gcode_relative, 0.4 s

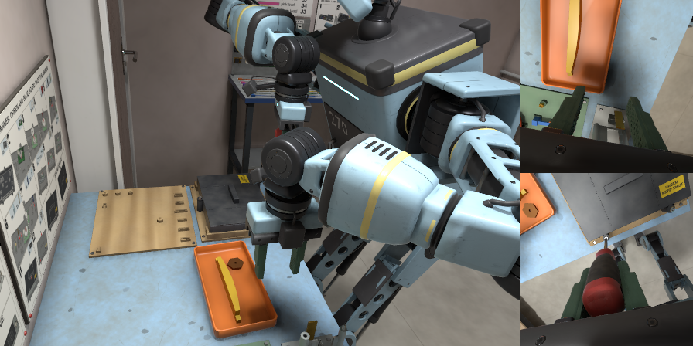R 301 60 1040, 0 1 -100, -22 -97 -1, 29. L 394 317 958, 0 0 -100, -100 2 0, 51. Base. Camera 599 758 1399, -30 -82 -48, -95 29 9

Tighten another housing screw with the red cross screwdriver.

T1 G91 G1 X-0.3 Y2.6 Z-3.0 A-0.2 B0.1 C-19.8 S0.1
